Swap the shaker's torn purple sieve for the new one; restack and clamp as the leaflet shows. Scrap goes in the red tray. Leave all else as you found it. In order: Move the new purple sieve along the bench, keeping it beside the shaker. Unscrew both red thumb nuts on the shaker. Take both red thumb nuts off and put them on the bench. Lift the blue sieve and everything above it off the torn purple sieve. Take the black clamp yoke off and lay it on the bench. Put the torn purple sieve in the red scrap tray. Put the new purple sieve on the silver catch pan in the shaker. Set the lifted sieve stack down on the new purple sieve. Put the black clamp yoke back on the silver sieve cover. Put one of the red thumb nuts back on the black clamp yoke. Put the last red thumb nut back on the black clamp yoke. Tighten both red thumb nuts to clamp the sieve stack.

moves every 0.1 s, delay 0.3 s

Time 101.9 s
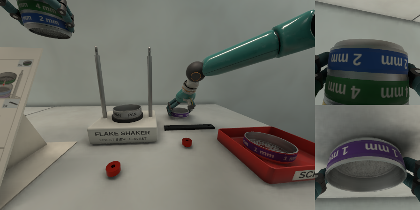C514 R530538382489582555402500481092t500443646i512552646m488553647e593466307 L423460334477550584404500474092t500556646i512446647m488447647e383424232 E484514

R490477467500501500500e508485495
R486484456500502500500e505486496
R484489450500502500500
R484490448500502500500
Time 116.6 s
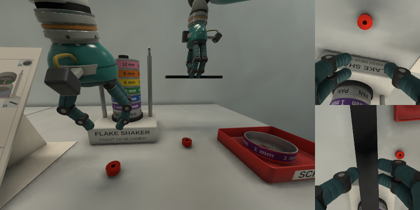C514 R533491348500600500507500400022t500481645i512520646m488520646e593444305 L471521298496595532402502480044t500531646i512470647m488470647e406436266 E484514

R466465497e466475501 L495507489492497499500
R454481496e459483505 L495506490493496498500
R447494495e457493507 L496506490493496498500
R445502495e454497507 L497506491494497499500
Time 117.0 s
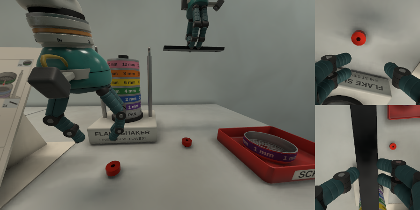C514 R527467347500600500507500400022t500481645i512520646m488520646e581432305 L469525292497598518403501474044t500531646i512470647m488470647e403439266 E484514

R446502495e454496503 L498505493495498499500
R445502495 L498504493495498499500
R445502495 L497504494496498499500
R447502495 L497503495496499499500
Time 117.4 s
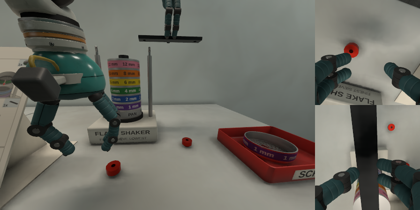C514 R508464346500600500507500400022t500481645i512520646m488520646e566430307 L468527288498600509405501469044t500531646i512470647m488470647e402441265 E484514

R452502495 L498503496497499499500
R464502496 L500502497498499500500
R477501498 L500502497498499500500
R489500500
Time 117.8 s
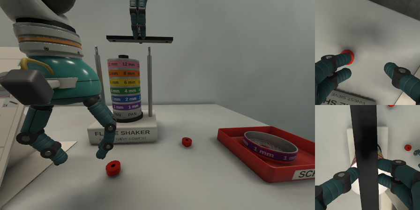C514 R484465344500600499507499400022t500481645i512520646m488520646e544430306 L467528285500600502406500467044t500531646i512470647m488470647e400442265 E484514

hold
R500500500
hold
hold
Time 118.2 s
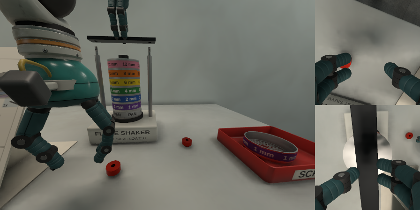C514 R473466343500600500507500400022t500481645i512520646m488520646e531431303 L467529284500600500406500466044t500531646i512470647m488470647e400443265 E484514

R500505500500501500500
R500511500
R500512500500501501500e507502504 L500500500
R500509500 Le502497500
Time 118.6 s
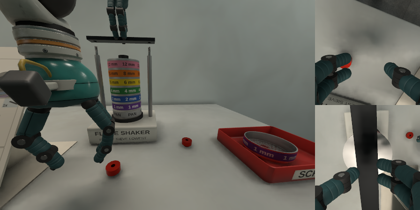C514 R473466343500600500507500400022t500481645i512520646m488520646e532432303 L467529284500600500406500466044t500531646i512470647m488470647e400443265 E484514

R500505500
R500500500500500500500
hold
hold
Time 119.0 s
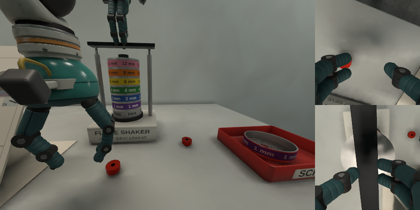C514 R473471343499600500505500400022t500481645i512520646m488520646e534432304 L467529284500600500406500466044t500531646i512470647m488470647e400442264 E484514

hold
hold
R500506500
R500511500
R501513500
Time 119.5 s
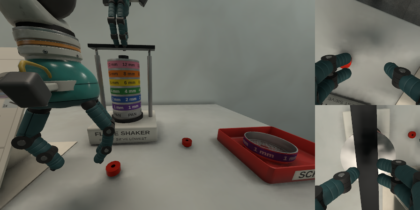C514 R473471343499600500505500400022t500481645i512520646m488520646e534432304 L467529284500600500406500466044t500531646i512470647m488470647e400442264 E484514

R500510500
R500506499
hold
R500501500
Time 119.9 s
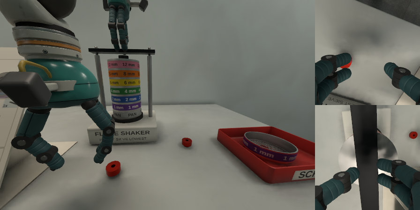C514 R473476343499600500505500400022t500481645i512520646m488520646e536435306 L467529284500600500406500466044t500531646i512470647m488470647e400442264 E484514

hold
Rt500516494i500488496m500487496
Rt500505498i500496499m500495499 L501500501
R500500500t500499500i500501500m500501500 L502500502
Rt500498500i500502500m500502500 L502500502
R500497501t500497500i500503500m500503500 L502500502
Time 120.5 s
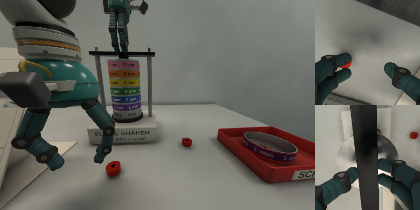C514 R473476343499600500505500400022t500480645i512520646m488520646e536435306 L467529284500600500406500466044t500531646i512470647m488470647e400442265 E484514

R500488500t500496500i500504500m500504500 L502500503
R502477499t500491500i500508500m500508500 L503500503
R512471494i500506500m500506500 L504501503
R525471489 L504501503
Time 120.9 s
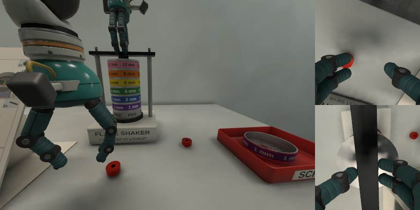C514 R473475343499600500505500400028t500477645i512523646m488523647e535434305 L468529285500600500406500466044t500531646i512470647m488470647e401443265 E484514

R539481485i500502500 L504500504
R548492481e556492506 L505500504
R550498479e559495502 L505501504
R550499479e557498498 L505501505
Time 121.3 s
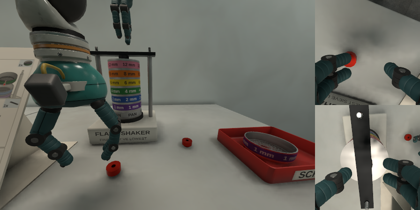C514 R480464339499600500505500400043t500469645i512529646m488529647e546429306 L469530286500600500406500466044t500531646i512470647m488470647e403443267 E484514

R550498479499500499500e553499494 L505500505
R549502479e551502491 L505501505
R544513481 L504501505
R537527484 L504500505
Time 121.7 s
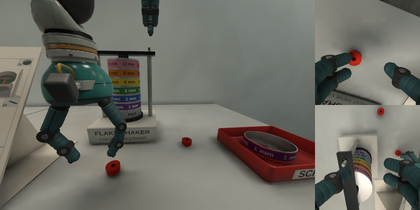C514 R499462332499600501505501400044t500469645i512530646m488530647e565427306 L471529288500600500406500466044t500531646i512470647m488470647e404443268 E484514

R523541490 L504500504
R510550495499501500500 L504501504
R504554497e513518502 L503501504
R503554498e510516502 L503501503
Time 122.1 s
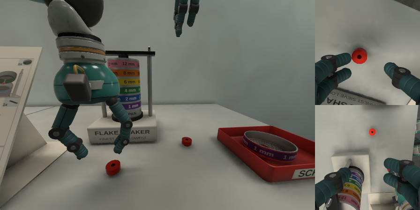C514 R519470323500600501505501400044t500469645i512530646m488530647e589432302 L473529291500600500406500466044t500531646i512470647m488470647e407444270 E484514

R503554497 L503500502
R503554497 L503501502
R503553498 L502500503
R503553498 L502500503
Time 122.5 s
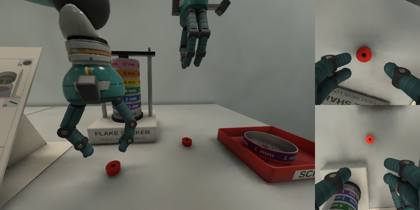C514 R521494322500600500505500400044t500469645i512530646m488530647e593441303 L475530292500600500406500466044t500531646i512470647m488470647e408445271 E484514

R503551497e501518504 L502500502
R503546497
R502534498 L501500501
R502523499
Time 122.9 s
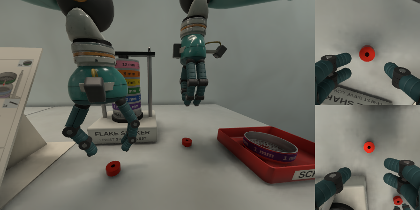C514 R522514321500600500505500400044t500469645i512530646m488530647e594448305 L476530293500600500406500466044t500531646i512470647m488470647e409445271 E484514

R501512500
hold
R500500500
hold
